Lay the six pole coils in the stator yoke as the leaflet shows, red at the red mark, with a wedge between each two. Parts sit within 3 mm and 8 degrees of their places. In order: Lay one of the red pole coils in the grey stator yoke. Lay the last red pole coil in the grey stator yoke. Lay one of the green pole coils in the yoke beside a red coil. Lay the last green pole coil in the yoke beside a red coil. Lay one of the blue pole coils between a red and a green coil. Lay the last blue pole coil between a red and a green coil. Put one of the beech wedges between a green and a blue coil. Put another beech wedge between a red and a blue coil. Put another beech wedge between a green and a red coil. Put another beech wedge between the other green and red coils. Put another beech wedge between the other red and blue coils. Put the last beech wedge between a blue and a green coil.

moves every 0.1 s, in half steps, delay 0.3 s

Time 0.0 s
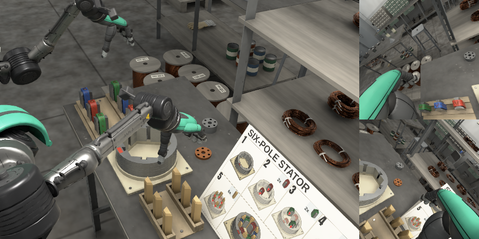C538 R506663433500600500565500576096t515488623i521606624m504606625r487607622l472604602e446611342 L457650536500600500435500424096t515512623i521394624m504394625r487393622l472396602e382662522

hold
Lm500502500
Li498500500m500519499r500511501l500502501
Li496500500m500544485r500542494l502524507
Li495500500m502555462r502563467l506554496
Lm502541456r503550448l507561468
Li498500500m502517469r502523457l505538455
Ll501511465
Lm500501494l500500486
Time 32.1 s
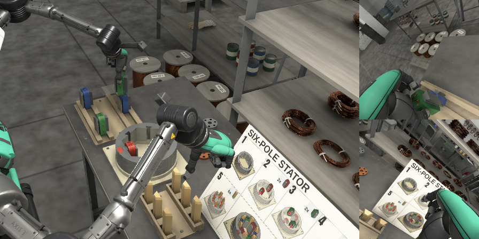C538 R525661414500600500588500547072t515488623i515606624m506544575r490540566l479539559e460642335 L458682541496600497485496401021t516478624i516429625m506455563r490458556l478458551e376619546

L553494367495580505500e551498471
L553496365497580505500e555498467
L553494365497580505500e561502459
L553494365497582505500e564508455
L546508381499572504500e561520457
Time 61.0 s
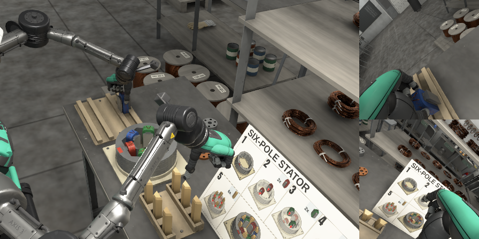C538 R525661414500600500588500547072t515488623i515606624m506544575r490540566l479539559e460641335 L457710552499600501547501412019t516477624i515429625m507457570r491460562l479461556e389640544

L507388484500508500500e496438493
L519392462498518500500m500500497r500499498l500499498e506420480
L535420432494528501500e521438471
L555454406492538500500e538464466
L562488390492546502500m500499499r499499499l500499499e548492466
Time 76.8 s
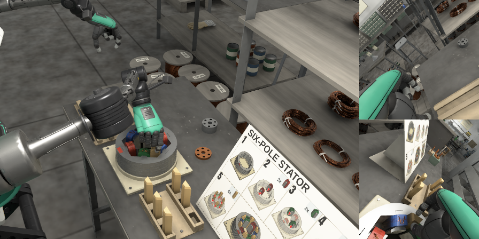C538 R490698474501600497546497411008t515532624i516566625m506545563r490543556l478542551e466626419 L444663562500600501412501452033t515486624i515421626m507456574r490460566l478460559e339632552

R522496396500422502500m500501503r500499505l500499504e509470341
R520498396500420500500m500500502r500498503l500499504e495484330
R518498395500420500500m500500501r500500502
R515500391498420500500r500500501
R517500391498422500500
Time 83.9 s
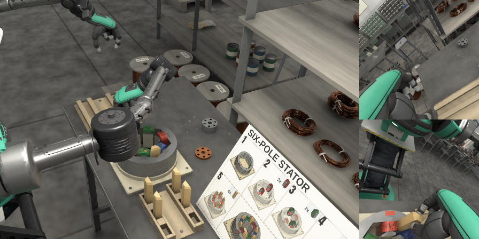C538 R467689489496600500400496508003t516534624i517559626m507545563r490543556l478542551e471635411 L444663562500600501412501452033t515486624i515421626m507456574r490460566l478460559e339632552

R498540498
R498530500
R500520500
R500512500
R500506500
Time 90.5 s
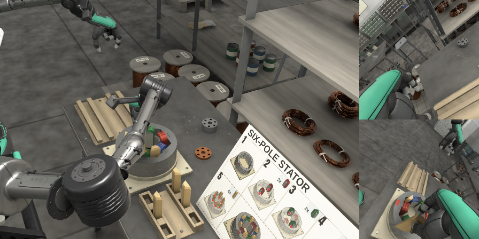C538 R479674463499600499471501596002t515535624i516560625m507545563r490542556l478541551e470621360 L444663562500600501412500452033t515486624i515421626m507456574r490460566l478460559e339632552

R488512531502568498500e485450548
R491520524502554498500e492468544
R493530514500534498500e497484537
R495526507500518500500e499490525
Re500496510
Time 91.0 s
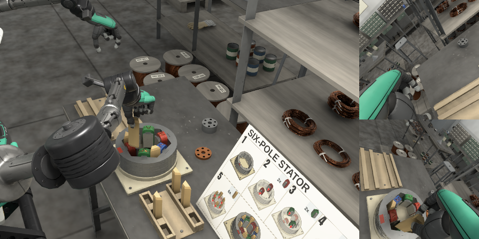C538 R475675473499600500538501592002t516535624i516560625m507545563r490543556l478541551e465605367 L444663562500600501412501452033t515486624i515421626m507456574r490460566l478460559e339632552

hold
R500500498
hold
hold
R500508498501500496500e504506499
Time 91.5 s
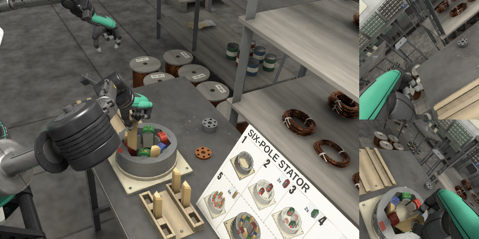C538 R474679475499600500553500585002t516535624i516560625m507545563r490543556l478541551e465603373 L444663562500600501412501452033t515486624i515421626m507456574r490460566l478460559e339632552

R499516496502500491500e508514498
R499524496e514524497
R500530498e515524501
R500534500
R500538498
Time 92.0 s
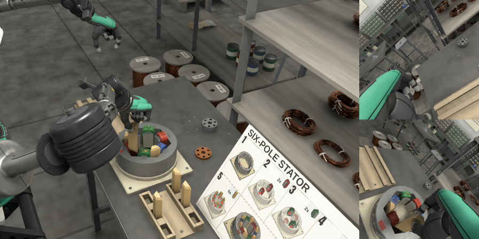C538 R474682474503600501553498585002t516535624i516560625m507545563r490543556l478541551e466604373 L444663562500600501412501452033t515486624i515421626m507456574r490460566l478460559e339632552

R498544498
R498548500
R500548500
R500546500
R500540500
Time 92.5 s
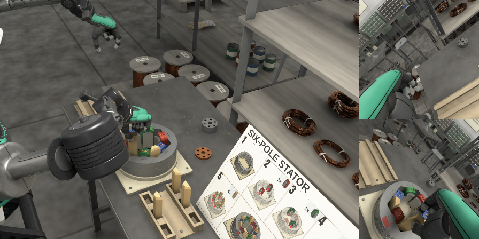C538 R474692474503600501553498585002t516535624i516560625m507545563r490543556l478541551e469610374 L444663562500600501412501452033t515486624i515421626m507456574r490460566l478460559e339632552

R500532500
R500520500e509524502
R500514500e508522498
Re505514495
hold
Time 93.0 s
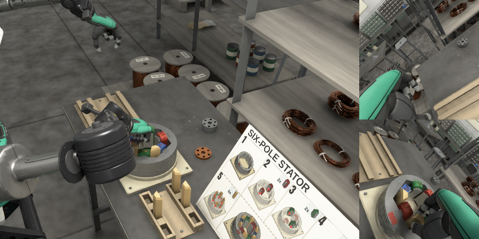C538 R474702474503600501553498585002t516535624i516560625m507545563r490543556l478541551e472616377 L444663562500600501412501452033t515486624i515421626m507456574r490460566l478460559e339632552

R500502500
hold
Rt502512496i502488496
Rt500504499i500496499
R500500500t500499500i500501500
Rt500499500i500501500
R500496500t500498500i500502500
R502474498500500502500t500498500i500502500
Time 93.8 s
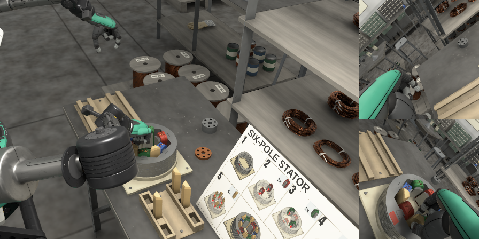C538 R474703474503600501553497585004t516534624i516561625m507545563r490543556l478541551e473619376 L444663562500600501412501452033t515486624i515421626m507456574r490460566l478460559e339632552

R505450493499502504500t500493500i500506500m500500502r500499501l500499501
R515438464499512504500i499506500m500499506r500498504l501498503
R527442429499524504500t499494500m500498507r500499503l501498505
R540462394499534504500m499499507r500499507
R549484376498538502500m499500505e474548377
R557498366500542500500m500500502l500500502e465572372
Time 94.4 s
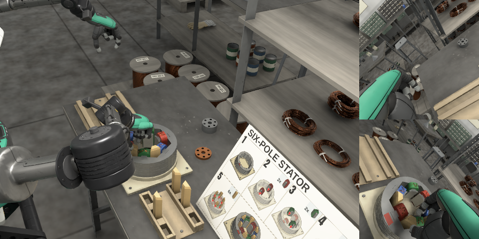C538 R476695472501600500556499583013t516527624i516567625m507544566r490541558l478540552e471615372 L444663562500600500412500452033t515486624i515421626m507456574r490460566l478460559e339632552

R558504368500542500500m500501502r500500502l500500502e454578383
R550508384498536500500r500500502e451566406
R542514404496530501500l500500502
R528524437498520500500
R516530466498512500500
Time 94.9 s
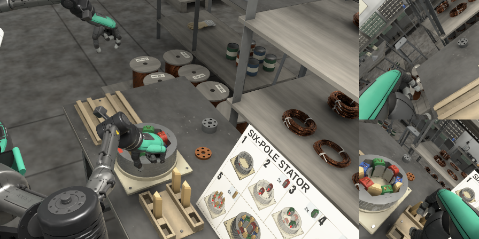C538 R488690441500600501580499560017t515524624i515569625m506543573r490540565l478539557e463627341 L444663562500600500412500452033t515486624i515421626m507456574r490460566l478460559e339632552

R506540487
R500548498
R498546502
R498540502
R500524500
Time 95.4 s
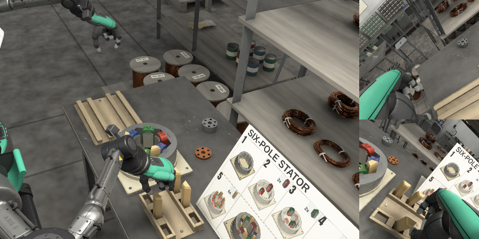C538 R494697427499600500589501546017t515524624i515569625m506544574r490540566l478539559e456636331 L444663562500600501412501452033t515486624i515421626m507456574r490460566l478460559e339633552

hold
hold
hold
hold
Rt500502500i500498500
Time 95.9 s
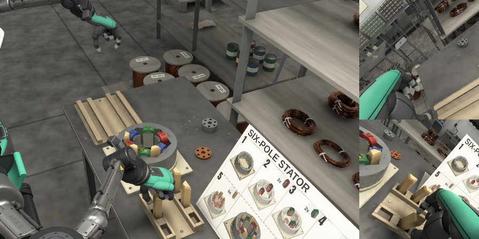C538 R494705427499600500589501546017t515524624i515569625m506544574r490540566l478539559e458637333 L444663562500600501412501452033t515486624i515421626m507456574r490460566l478460559e339633552

Rt500504500i500496500
Rt500504500i500496500
Rt500504500i500495500
Rt500504500i500495500
Ri500495500
Rt500503500i500495500
Rt500503500i500495500
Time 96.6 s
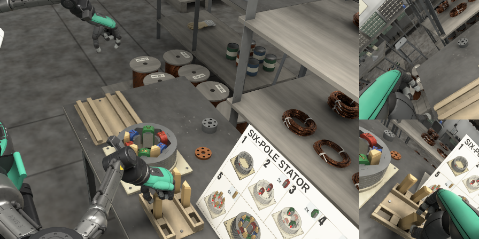C538 R494705427499600500589501546010t515529624i515564625m506544574r490540566l478539559e457637333 L444663562500600501412501452033t515486624i515421626m507456574r490460566l478460559e339633552

R500498500t500501500i500497500
R498494500t500505499i501494498r500500499
R500484498t501512496i502488495m500500497r500500497l501501498
R502464498t502517494i503484493
R502444498t502517494i503485494m500500497r500500497l501501497
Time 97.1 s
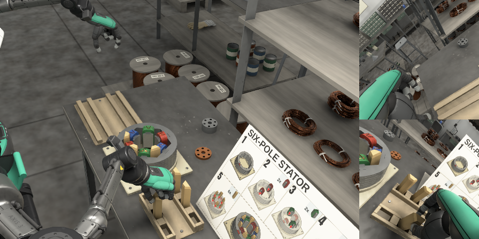C538 R494705427499600500589501546005t515531625i515560626m506544574r490540566l478539559e457637333 L444663562500600501412501452033t515486624i515421626m507456574r490460566l478460559e339633552

R500414500t502517494m500500497r500500497
R497394505m500500497l500500498
R495386527500496500500i502484494m500500497r500500497l500500498
R497398558500488500500
R496438595500480500500t502516495m500500497r500501497l500501498
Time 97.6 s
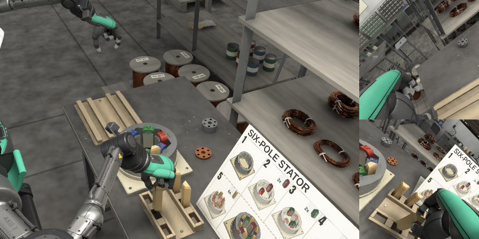C538 R494690427500600500589500546003t515533624i517558625m506544570r490540562l479540556e456636331 L444663562500600501412500452033t515486624i515421626m507456574r490460566l478460559e339633552

R496478623500476500500
R493498638500472500500m500500497r500501497l500501498e555454615
R494496644500472500500e546460621
R491496640502472500500m500501498r500501498l500501498e536472619
R490500636502472500500e528488619
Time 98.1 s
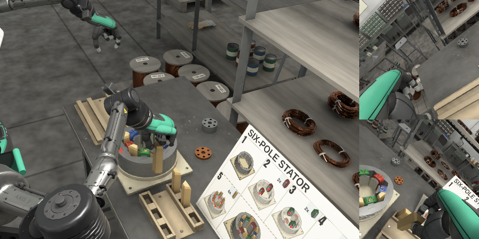C538 R493674448500600500581501558003t515533624i516558625m506544566r490541558l478541553e464625345 L444663562500600501412501452033t515486624i515421626m507456574r490460566l478460559e339633552

R492500636504470497500e517492619
R494504634502472498500
R497508619502476500500
R499520596502480500500
R501528559504488499500
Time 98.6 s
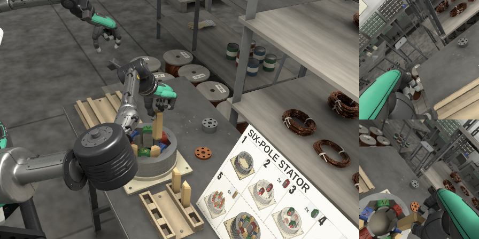C538 R491673483500600499563501577004t515533624i516558625m506545563r490542556l478542551e473618376 L444663562500600501412501452033t515486624i515421626m507456574r490460566l478460559e339632552

R501532526
R503522505
hold
hold
hold
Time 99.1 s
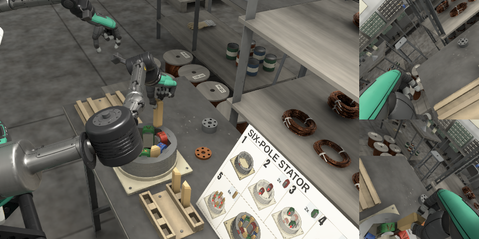C538 R491679501499600500554501584004t515533624i516558625m506545563r490542556l478542551e474623395 L444663562500600501412500452033t515486624i515421626m507456574r490460566l478460559e339632552

R500510498501502496500
R500520498501504496500e500494500
R500528498501504496500
R500530500
R500534500
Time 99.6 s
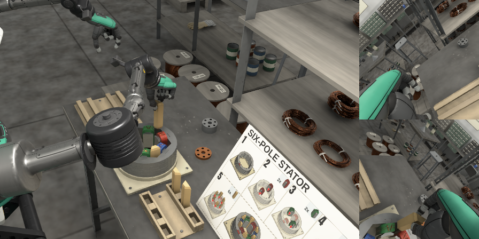C538 R491681501501600501555499584004t515533624i516558625m506545563r490542556l478542551e474623395 L444663562500600501412501452033t515486624i515421626m507456574r490460566l478460559e339632552

R502538502
R500544500
R502548500
R500548500
R500546500
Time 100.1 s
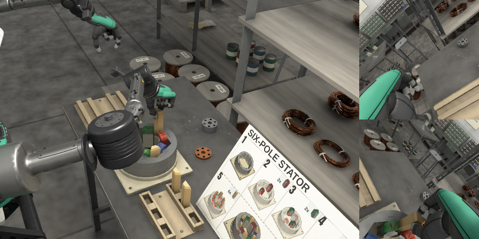C538 R491690501502600501556498583004t515533624i516558625m506545563r490542556l478542551e474625396 L444663562500600501412501452033t515486624i515421626m507456574r490460566l478460559e339632552

R500542498e501514506
R500534498e500506508
R500520500e500506502
R500514500e501508504
R502506500
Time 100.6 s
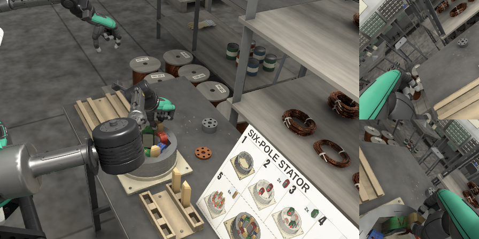C538 R491701501502600501556498583004t516533624i516558625m506545563r490542556l478542551e475631397 L444663562500600501412501452033t515486624i515421626m507456574r490460566l478460559e339632552

hold
R500504500
hold
Rt502513496i502489496m500500499r500501500
R500502500t501504499i501496499m500500499
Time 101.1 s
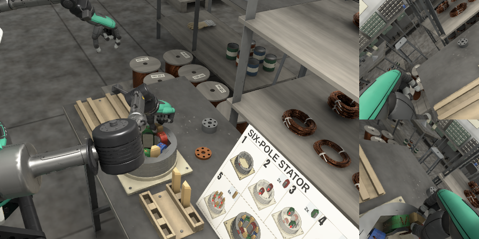C538 R491703501503600501556498583004t516533624i516558625m506545563r490542556l478542551e475631398 L444663562500600501412501452033t515486624i515421626m507456574r490460566l478460559e339632552

Rt500499500i500501500m500500501r500499500
R500500500t500499500m500500501r500499500
R500496500t500498500i500502500
R500474500498500502500t500498500i499502500
R501450494499502504500t500495500i499507500m500499501r500500501l500499501
R513436461499512504500t500494500i499508500m500499505r500498503
R523438422499522504500m500500504r500499506l500499504e502462426
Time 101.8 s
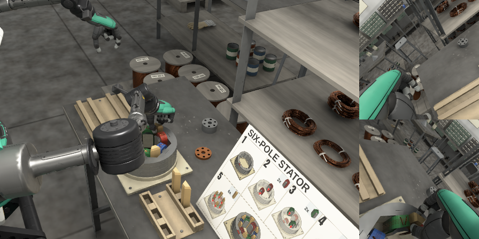C538 R491703501502600501556498583008t516530624i516561625m506545564r490542556l478542551e475631398 L444663562500600501412500452033t515486624i515421626m507456574r490460566l478460559e339632552

R535458387498530502500t499498500m500500505r500499504l501498506e501468402
R538480370498536502500m500501504r500500503e497484391
R542496361498538500500m500500502r500500502l500500503e490494390
R544500363498538500500m500500502r500500502l500500502e484502389
R541508376498536500500m500500502r500500502e481508406
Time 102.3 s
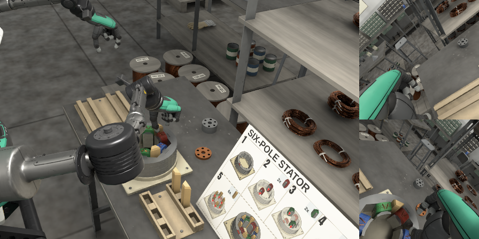C538 R496690484500600500569500573017t515524624i515569625m507544569r490540561l478540556e475624385 L444663562500600500412501452033t515486624i515421626m507456574r490460566l478460559e339632552

R535512397498530500500r500500502
R521522431498520500500m500500502r500500502l501500501
R511530461498510500500r500500502
R504542487
R501550496500502500500m500499501
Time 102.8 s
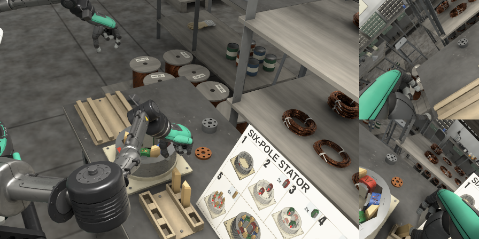C538 R506691454500600500587500549017t515524624i515569625m507545572r490540564l478539559e471625359 L444663562500600501412501452033t515486624i515421626m507456574r490460566l478460559e339632552

R500548500
R500538500
R500522500e503504505
Re501498504
hold
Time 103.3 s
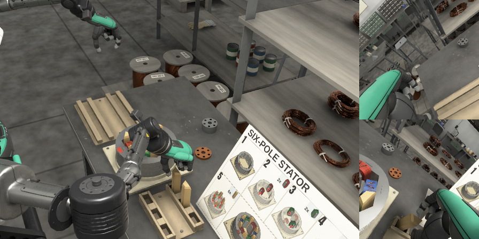C538 R507702451499600500589500546017t515524624i515569625m507543574r490540566l479540559e472630357 L444663562500600501412500452033t515486624i515421626m507456574r490460566l478460559e339632552

hold
hold
R500500500
Rt500505500i499495500
hold
Ri500495500
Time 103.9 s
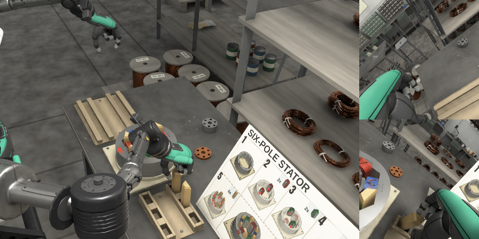C538 R507704451499600500589500546017t515524624i515569625m507543574r490540566l479540559e472631358 L444663562500600501412501452033t515486624i515421626m507456574r490460566l478460559e339632552

Rt500504500i501494500
Rt500504500i501495500
Ri501495500
Rt500504500i500495500
Rt500503499i500496499
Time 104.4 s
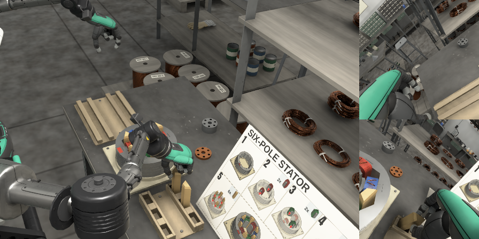C538 R507704451500600500589500546007t515530624i515562626m507543574r490540566l479540559e472631358 L444663562500600501412501452033t515486624i515421626m507456574r490460566l478460559e339632552

Rt501510497i501490496m500500498r500500498l500500498
Rt502516494i503484493m500500497r500500497
R500498500t502517494m500500497l500500497
R498492500i503484494m500500497r500500497
R498478498m500500497r500500497l501500498
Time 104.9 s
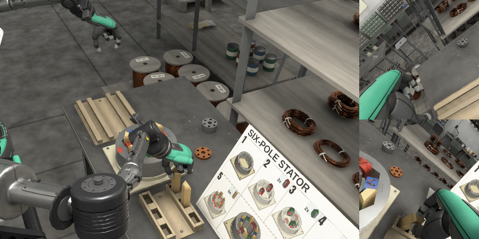C538 R507704451500600500589500546004t515532624i516559625m507543573r490540565l479540558e472631358 L444663562500600501412501452033t515486624i515421626m507456574r490460566l478460559e339632552

R498462498m500500497l501501498
R500440498m500500497r500500497l501501498
R500416502e491470494
R500398508498502500500m500500497r499500497l500500498e491458504 Le500500500
R496390521498508500500e494450520
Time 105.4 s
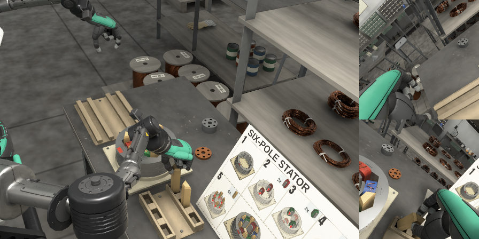C538 R506699451500600500589500546003t515533624i516558625m507544568r491540561l479540555e471630357 L444663562500600501412500452033t515486624i515421626m507456574r490460566l478460559e339632552

R487414549498520500500m500500497r500501498l500500498
R483444589500534500500
R476478615500546500500e514462644
R472492624500550500500m500501499r499501499l500501499e502470665
R473500611500546500500e491488653
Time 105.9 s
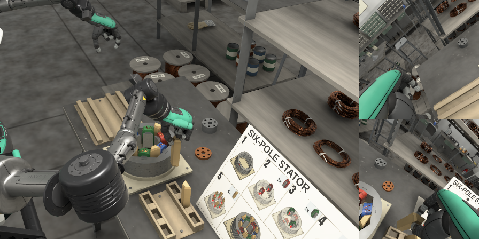C538 R505675457500600500593500538003t515533624i516559625m507544564r490540557l479541552e470620360 L444663562500600501412501452033t515486624i515421626m507456574r490460566l478460559e339632552

R477510592500538500500e484502627
R484522562500526498500t502516495r500502499
R490526531500514498500
R496524509
hold
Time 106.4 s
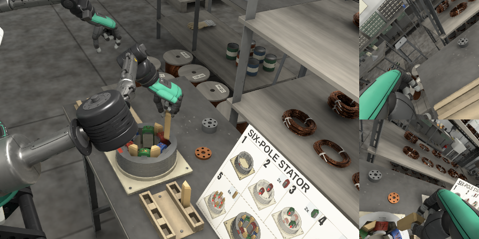C538 R499675485499600500600501500003t515533624i516559625m507545563r490542556l478542551e471615397 L444663562500600501412500452033t515486624i515421626m507456574r490460566l478460559e339632552

hold
hold
hold
hold
hold
hold
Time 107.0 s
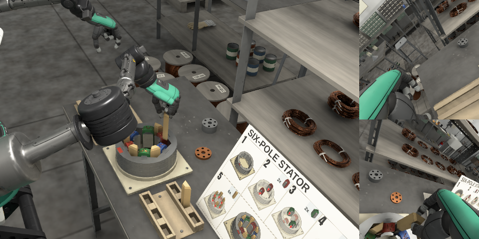C538 R498679487499600500600501496003t515533624i516559625m507545563r490543556l478542551e470617404 L444663562500600501412501452033t515486624i515421626m507456574r490460566l478460559e339632552

hold
R499506496500504498500
R499514494499508496500
R499524496499508496500
R500528498
R498536500
R498540500
R500546500e501512506
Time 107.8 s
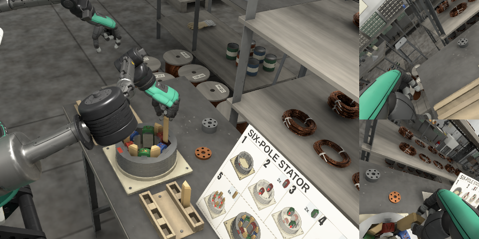C538 R498682487502600499600498492003t515533624i516559625m507545563r490543556l478542551e470617404 L444663562500600501412501452033t515486624i515421626m507456574r490460566l478460559e339632552

R500550500
R500550500
R500546500
R502538498
R500528498
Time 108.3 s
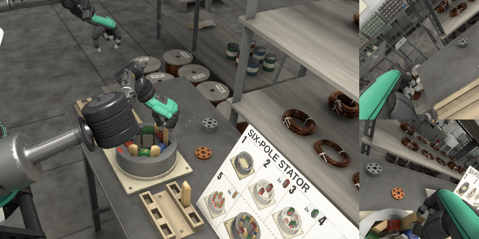C538 R498693487502600499600498492003t515533624i516559625m507545563r490543556l478542551e470621406 L444663562500600501412500452033t515486624i515421626m507456574r490460566l478460559e339632552

R500518498
R498512500
hold
hold
hold
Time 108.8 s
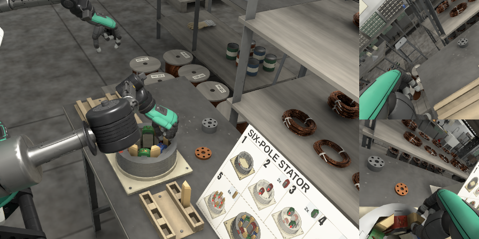C538 R498702487502600499600498492003t515533624i517559625m507545563r490543556l478542551e471626408 L444663562500600501412501452033t515486624i515421626m507456574r490460566l478460559e339632552

Rt502508498i501492498
R500496500t499500500i500499500
Rt500499500i500501500
R500494500t500499500i500501500
R500474498t500498500i500502500
R502452491500498502500t500498500i500502500e498470482
